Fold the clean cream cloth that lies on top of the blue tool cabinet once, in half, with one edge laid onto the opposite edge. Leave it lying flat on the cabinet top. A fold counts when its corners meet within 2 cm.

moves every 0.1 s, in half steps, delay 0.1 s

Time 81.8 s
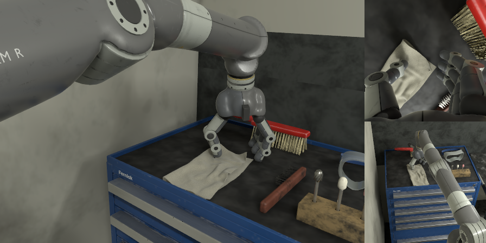C519 R538583443508597522599491505076t500444675i530543679m500544678r470543678e477506347

Rt500502501
Rt500504501r500501500
R500506500499500499500t500506501
Rt500507501
Rt500507501
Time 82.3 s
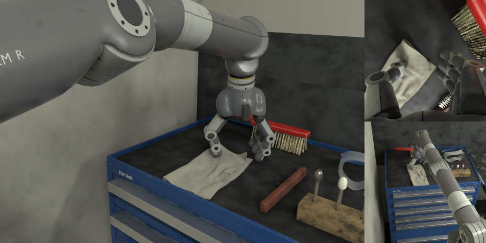C519 R537583443507597522600492505075t500446676i530544679m500544678r470544678e478507347

Rt500507500
Rt500507500
hold
Rt500505500
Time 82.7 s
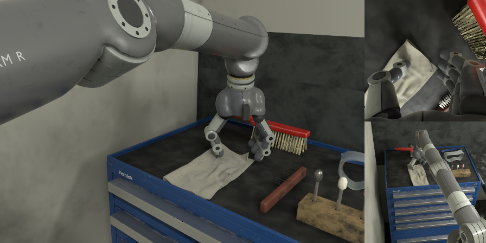C519 R537583443507597521600492505069t500452676i530544679m500544678r470544678e478507347

hold
hold
hold
R507504501500502492500
R508502503500502489500
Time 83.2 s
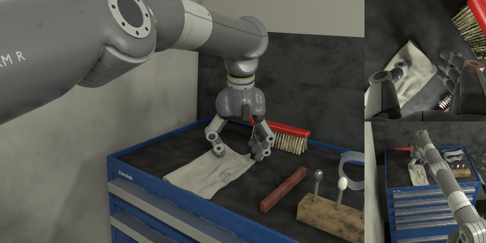C519 R537583443507597522600491505066t500455676i530544679m500544678r470544678e478507347

R507502504500502489500t500501500
R510502507500502489500
R514502509500502489500t500500499
R513504510500502492500
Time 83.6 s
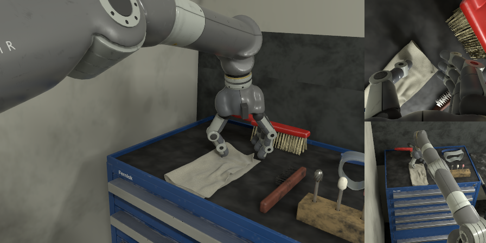C519 R539582444515596522599484503065t500455676i530544679m500544678r470544678e475504348

R510504510501502493500t500499500
R507502507501502493500t500499500r500499500
R504496504
R501490504500500494500t500503501i500496500m500496500r500496500
